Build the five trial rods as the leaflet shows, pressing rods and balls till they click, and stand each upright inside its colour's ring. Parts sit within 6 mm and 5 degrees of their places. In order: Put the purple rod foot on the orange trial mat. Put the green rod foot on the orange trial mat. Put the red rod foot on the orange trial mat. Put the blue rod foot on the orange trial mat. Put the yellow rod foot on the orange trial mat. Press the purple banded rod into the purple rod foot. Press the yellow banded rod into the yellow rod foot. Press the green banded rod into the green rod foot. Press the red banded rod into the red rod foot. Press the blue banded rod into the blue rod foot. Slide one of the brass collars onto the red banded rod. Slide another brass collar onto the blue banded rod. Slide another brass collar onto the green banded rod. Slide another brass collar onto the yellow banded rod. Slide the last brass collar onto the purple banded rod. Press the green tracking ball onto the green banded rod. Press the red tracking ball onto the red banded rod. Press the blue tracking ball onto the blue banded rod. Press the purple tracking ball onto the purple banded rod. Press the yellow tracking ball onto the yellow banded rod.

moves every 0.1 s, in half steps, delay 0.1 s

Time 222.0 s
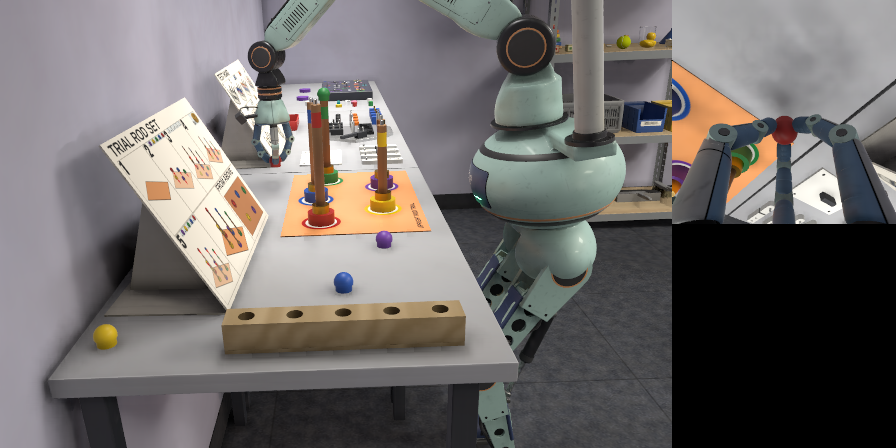C520 R456587616500600500483500599023t500482645i517510646m482510646e522474599

R519410443
R520408441
R519408443
R519410443
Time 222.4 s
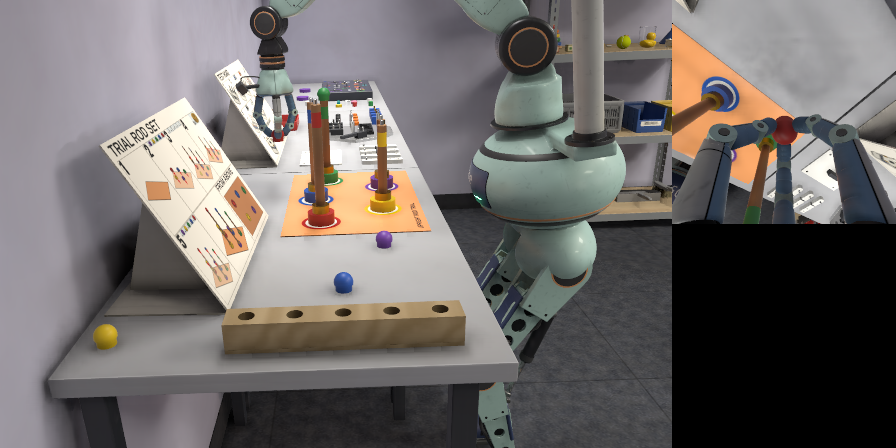C520 R460568604499600501483499598023t500482645i517510646m482510646e531460591

R519410443
R519410443
R519410443
R522412440m531483477
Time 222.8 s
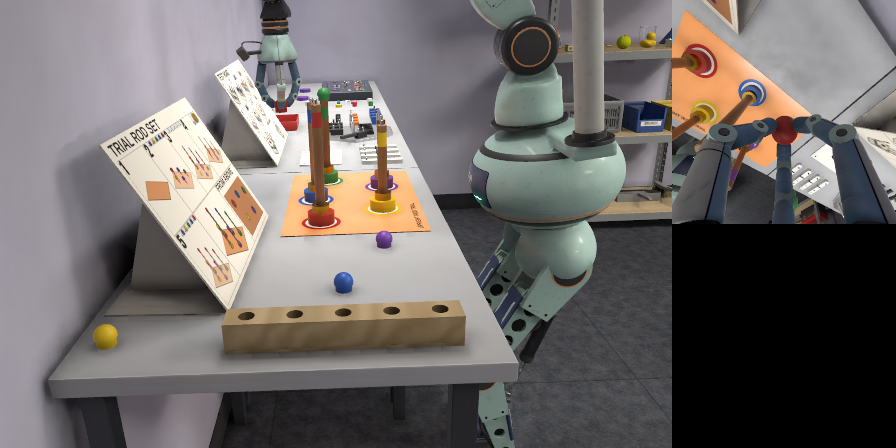C520 R464548591499600501483499599023t500482645i517510645m482510646e542450585

R524416436
R525420433
R529426428
R532436420
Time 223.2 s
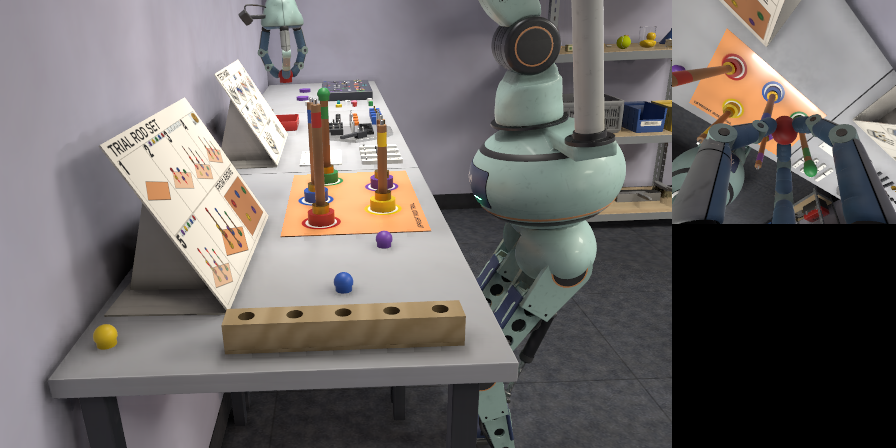C520 R470530577499600501483499599023t500482645i517510645m482510646e552443580

R536452413
R539470408
R540492404
R539510406
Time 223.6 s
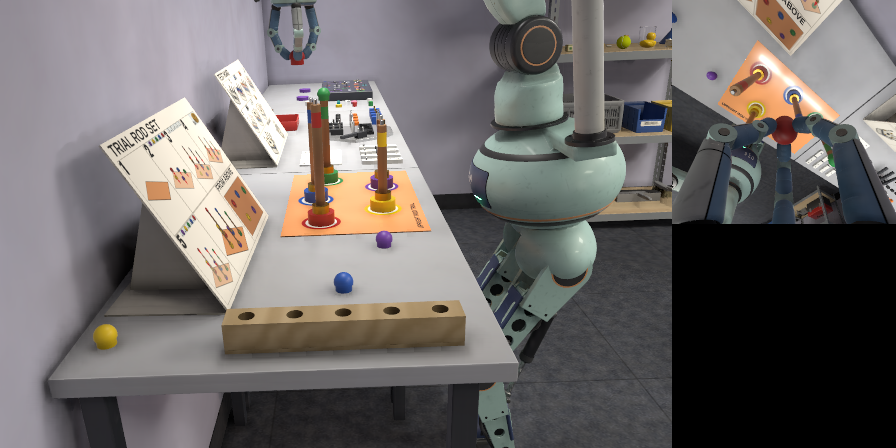C520 R477521561499600501483499599023t500482645i517510645m482510646e560439575

R538524414
R531532428
R519536456
R506532483
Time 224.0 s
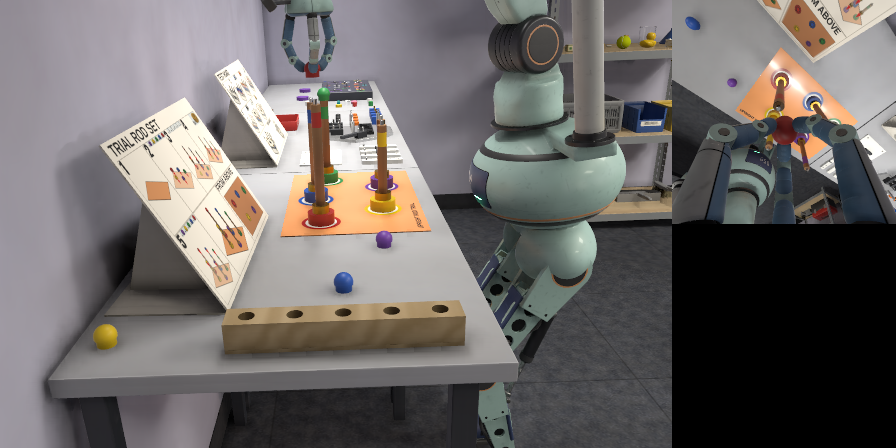C520 R485527541500600501483499599023t500482645i517510645m482510646e562438571

R501520498
hold
hold
hold
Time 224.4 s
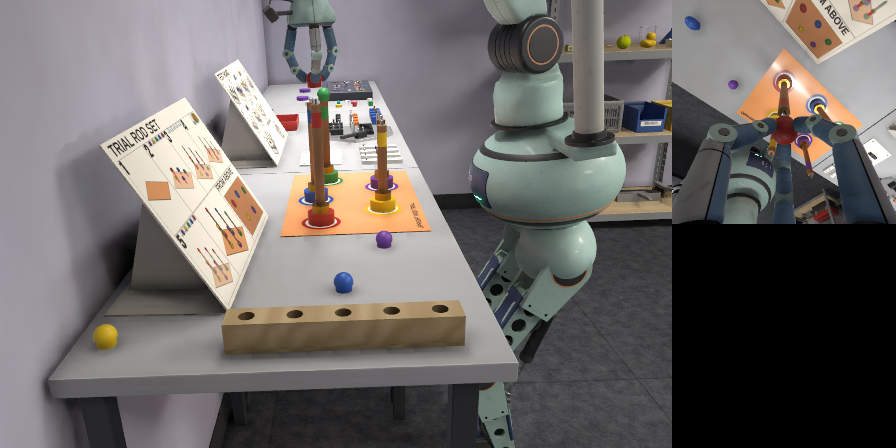C520 R485530540500600500483500599023t500482645i517510645m482510646e561438570

R500500500
Rt500522488
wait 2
R501514498
R499528497
R499528497
R500522500
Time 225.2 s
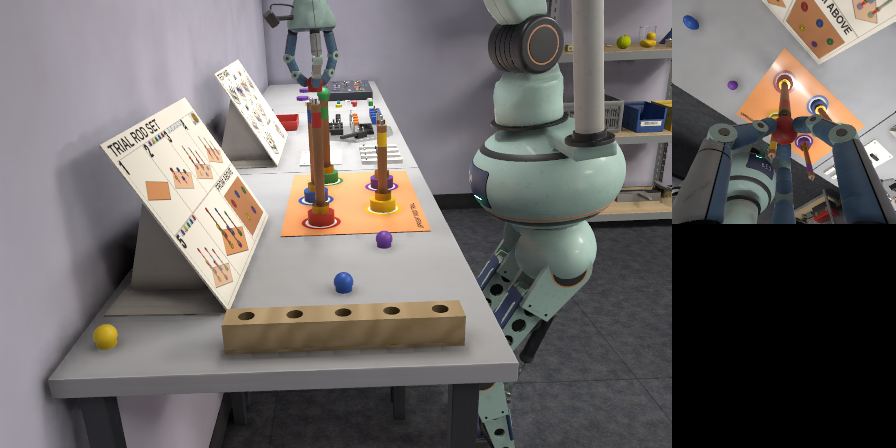C520 R485533540500600500483500599023t500482645i517510645m482510646e560439570

R500518500
R500516500
R500514500
R500514500
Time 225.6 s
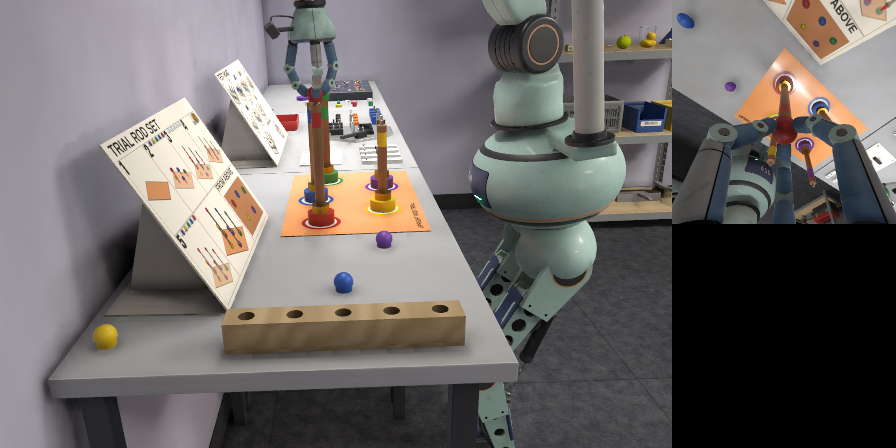C520 R485538539500600500483500599023t500482645i517510645m482510646e559440569

R500516500
R500520500
hold
R500518500t500523487m530483479
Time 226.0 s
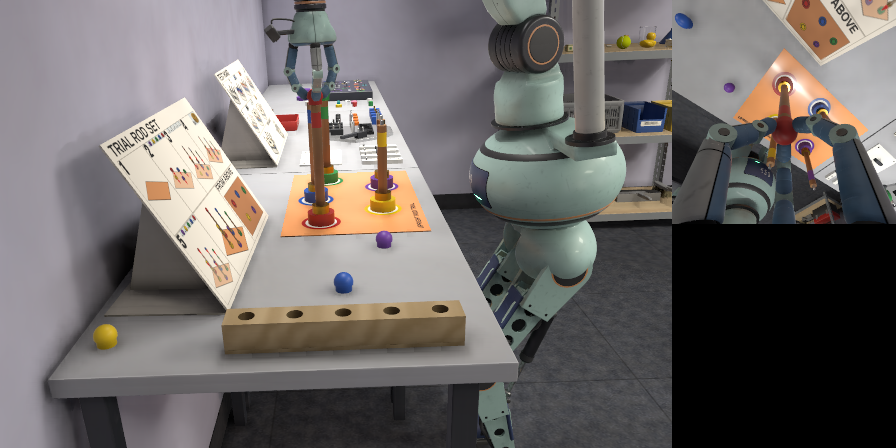C520 R485539540499600500483500599023t500482645i517510645m482510645e558440569

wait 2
R500512500
R500504500t500518491i477487486m523486486
Rt500506497i491495496m509495496
Rt500499500i501500500m499500500
Rt500497500i502501500m498501500
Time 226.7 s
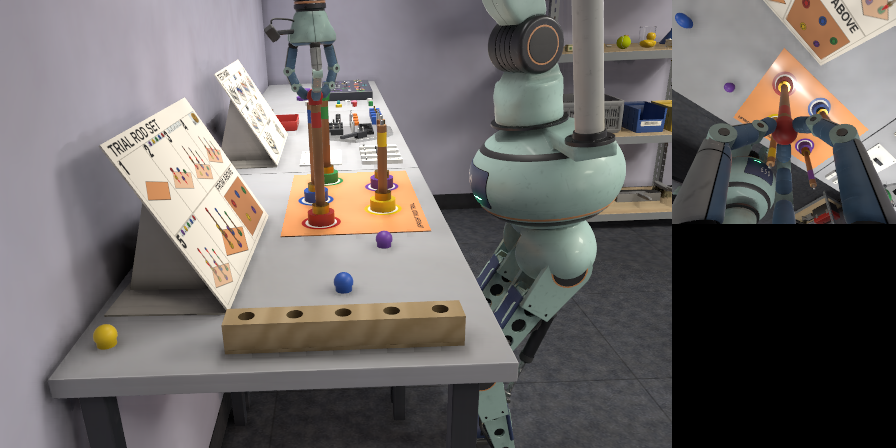C520 R485538540500600500483500599024t500481645i517510645m482510645e559440569

Rt500496500i504502500m496502500
Rt500492501i506504501m494504501
Rt500491501i507504501m494504501
Rt500495501i504502501m497502501
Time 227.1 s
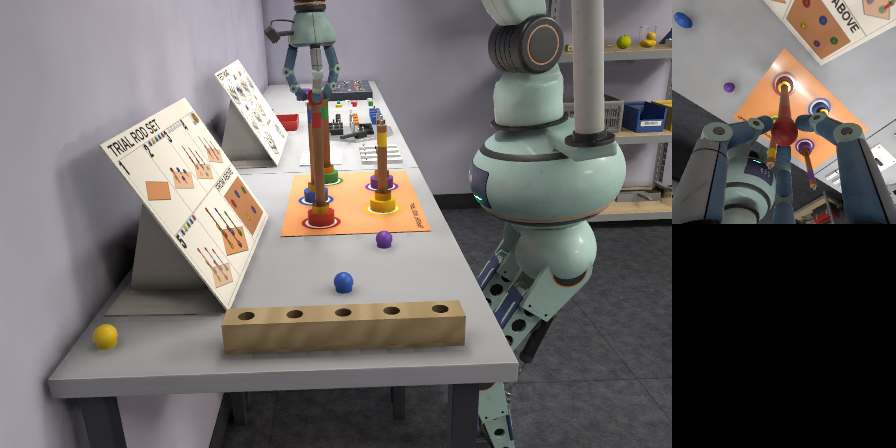C520 R485539540500600500483500599032t500477645i521512646m479512645e558440569

hold
hold
R500478500t500498500i501501500m499501500
R501460498t500497500i502502500m498501500
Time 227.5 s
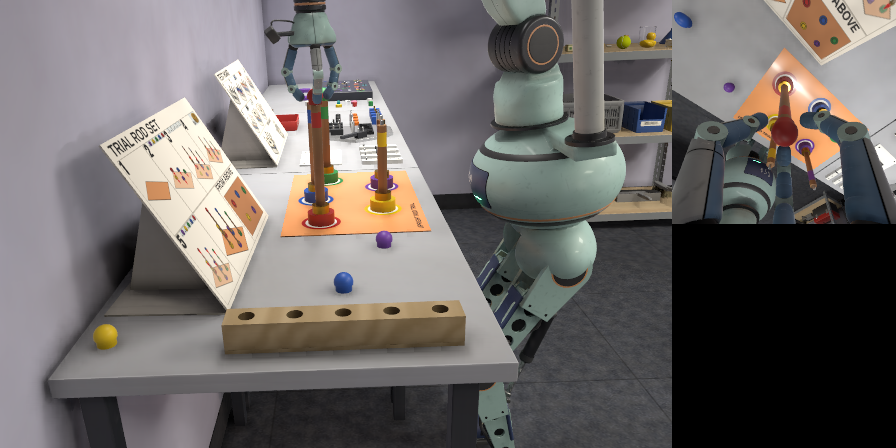C520 R485539540500600500483500599043t500471647i526514647m474515647e558440569

R503458486
R507464470i501501500
R511470442
R515478418
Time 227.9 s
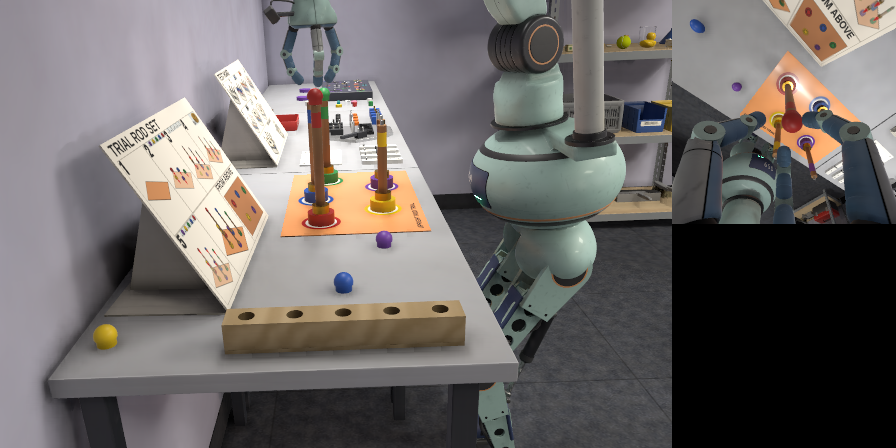C520 R486531537500600500483500599048t500468647i527516647m473516647e561439569

R518494404
R520510401
R517530402
R513544409
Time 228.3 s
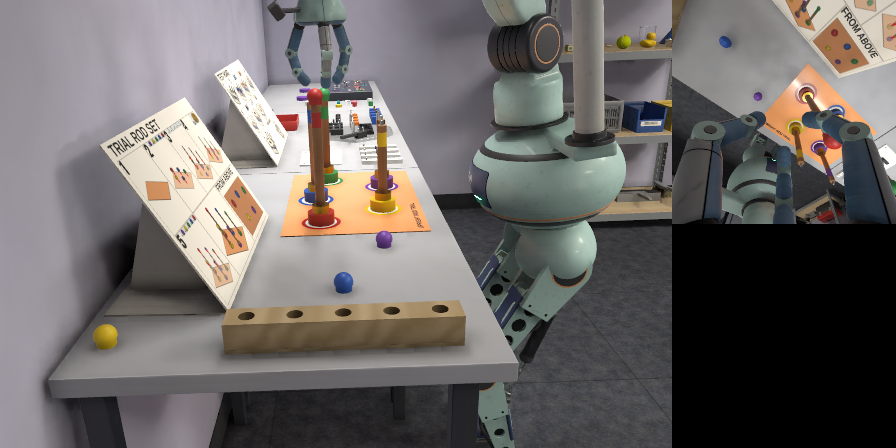C520 R490530514500600501483499599048t500468647i527516647m473516647e559441562

R511556414
R510564421
R509572424
R508574428
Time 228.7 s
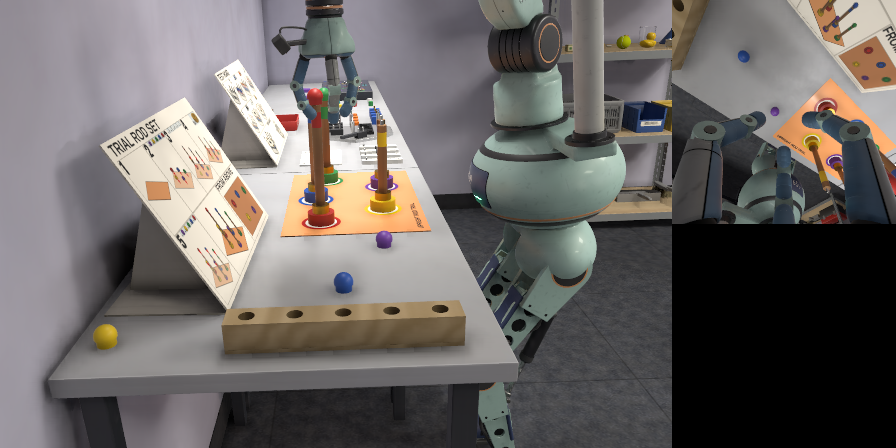C520 R493543496500600501483499599048t500468647i527516647m473516647e553447551

R507576430
R505578434
R505580434
R505580434
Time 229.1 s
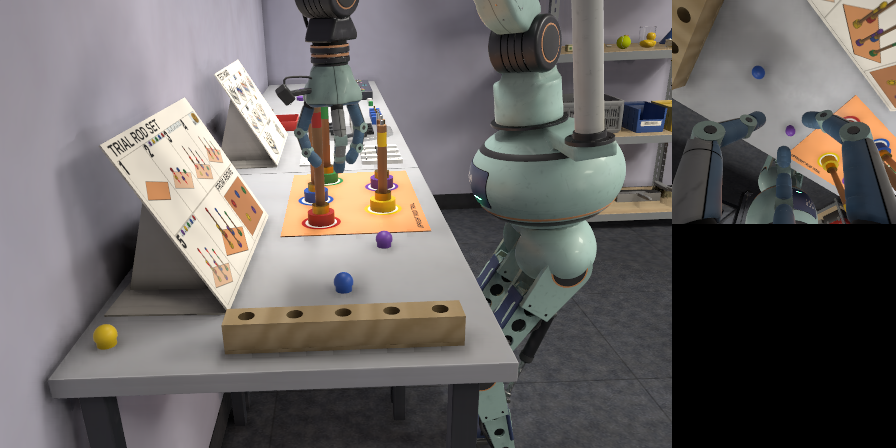C520 R494557482500600501483499599048t500468647i527516647m473516647e548457539

R507582436
R505584440
R505588453
R504588465
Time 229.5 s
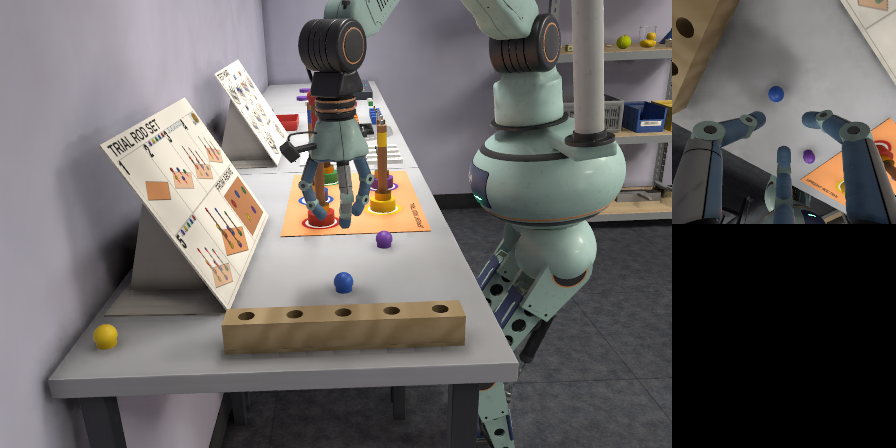C520 R495575468500600500483500599048t500468647i527516647m473516647e543470527

R503572482
R500552494
R498526499
R499508502500500500500
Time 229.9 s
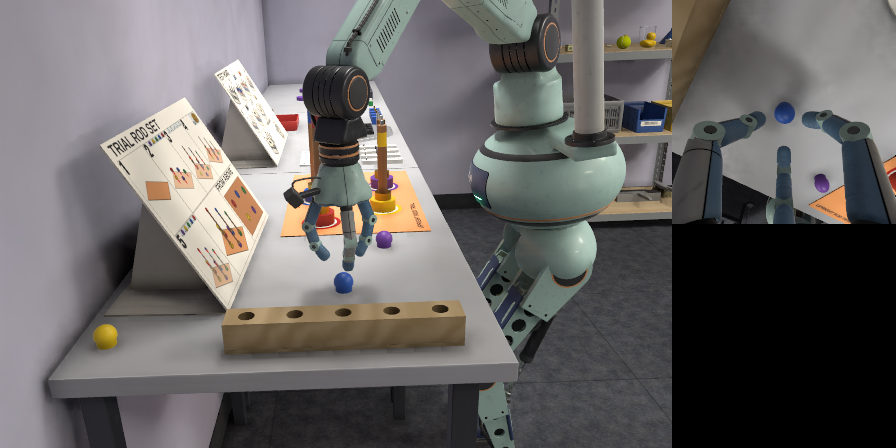C520 R496592463500600500483500599048t500468647i527516647m473516647e541481521

hold
hold
R500500500
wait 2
R499514497
